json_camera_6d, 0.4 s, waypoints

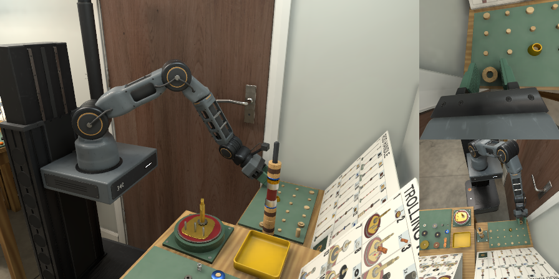R 226 147 1108, 78 63 -6, -34 34 -88, 41. Base. Camera 567, 1 -93 -37
{"arm": {"position": [0.226, 0.147, 1.108], "rotation": [0.532, -0.701, -0.476, -0.340, 0.338, -0.877], "gripper": 0.041}, "base": [0.000, 0.000, 0.000]}

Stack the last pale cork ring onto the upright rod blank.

{"arm": {"position": [0.226, 0.147, 1.108], "rotation": [0.529, -0.700, -0.480, -0.345, 0.339, -0.875], "gripper": 0.003}, "base": [0.000, 0.000, 0.000]}
